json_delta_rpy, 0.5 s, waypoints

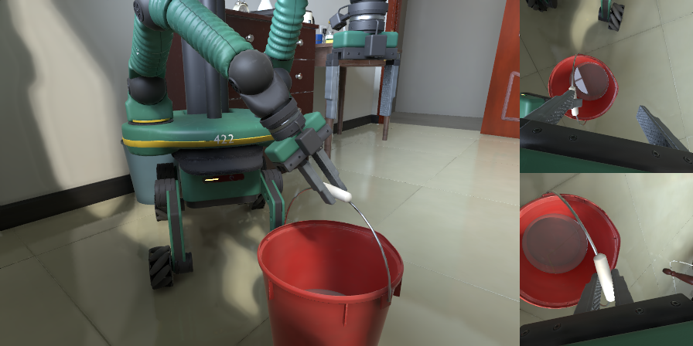R 594 141 389, 11 56 -82, -23 82 53, 20. L 528 223 528, 0 0 -100, 0 100 0, 110. Camera 1099 -139 606, -92 25 -30, 27 96 -1

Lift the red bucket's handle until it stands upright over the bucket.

{"right": {"position": {"x": -3.6, "y": -23.0, "z": 33.8}, "rotation": {"roll": -0.1, "pitch": 0.1, "yaw": 0.0}, "grip": 0.83}, "left": {"position": {"x": -0.1, "y": -0.3, "z": 0.1}, "rotation": {"roll": 0.0, "pitch": -0.1, "yaw": 0.0}}}
